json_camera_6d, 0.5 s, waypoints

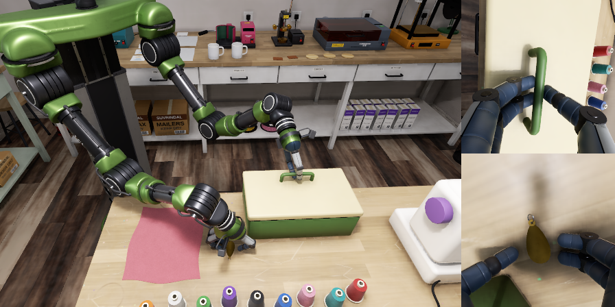R 0 293 850, 1 72 70, -98 -13 15, 43, tips 0 -31 129, 12 29 131, -12 29 131. L 216 67 881, 28 93 25, 5 25 -97, 3, tips 0 11 145, 12 -10 147, -12 -7 146. Camera 775, 0 -76 -65
{"right": {"position": [0.000, 0.293, 0.850], "rotation": [-0.197, 0.685, -0.701, -0.980, -0.129, 0.150], "gripper": 0.043, "thumb": [0.000, -0.031, 0.129], "index": [0.012, 0.029, 0.131], "middle": [-0.012, 0.029, 0.131]}, "left": {"position": [0.216, 0.067, 0.881], "rotation": [0.959, -0.281, -0.023, 0.049, 0.247, -0.968], "gripper": 0.003, "thumb": [0.000, 0.011, 0.145], "index": [0.012, -0.010, 0.147], "middle": [-0.012, -0.007, 0.146]}}

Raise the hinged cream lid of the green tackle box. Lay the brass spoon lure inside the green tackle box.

{"right": {"position": [0.000, 0.294, 0.852], "rotation": [-0.198, 0.686, -0.701, -0.980, -0.131, 0.148], "gripper": 0.026, "thumb": [0.000, -0.023, 0.129], "index": [0.012, 0.020, 0.131], "middle": [-0.012, 0.020, 0.131]}, "left": {"position": [0.216, 0.066, 0.881], "rotation": [0.960, -0.281, -0.024, 0.048, 0.246, -0.968], "gripper": 0.000, "thumb": [0.000, 0.002, 0.141], "index": [0.012, -0.002, 0.144], "middle": [-0.012, -0.002, 0.144]}}
